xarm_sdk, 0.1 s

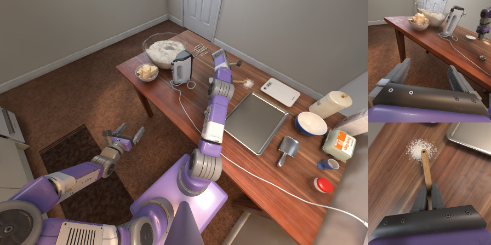R 292 -764 38, -37 -42 -83, -67 74 -7, 15. L 406 -52 99, 50 -78 -37, -83 -55 5, 94. Camera 17 -45 691, 35 -33 -88, -69 -72 0
right.set_servo_cartesian([292.4, -764.4, 38.2, -175.0, -33.9, -140.4])
right.set_gripper_position(139)
left.set_servo_cartesian([406.4, -51.9, 99.5, 172.4, -68.2, -49.4])
left.set_gripper_position(850)

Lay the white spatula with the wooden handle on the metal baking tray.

right.set_servo_cartesian([277.5, -758.4, 77.2, -175.1, -33.8, -140.3])
right.set_gripper_position(4)
left.set_servo_cartesian([406.5, -51.5, 99.7, 172.4, -68.2, -49.4])
